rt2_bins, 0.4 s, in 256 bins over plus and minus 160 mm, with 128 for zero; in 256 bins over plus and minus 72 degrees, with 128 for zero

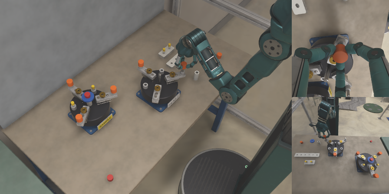R 421 -133 174, 2 0 -100, -65 76 -1, 21, tips 0 -19 151, 16 9 151, -16 9 151. Camera 120 824 1221, 28 -53 -80, -88 -48 1

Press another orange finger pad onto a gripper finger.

0 127 129 129 129 130 128 226 128 128 128 128 129 129 128 128 128
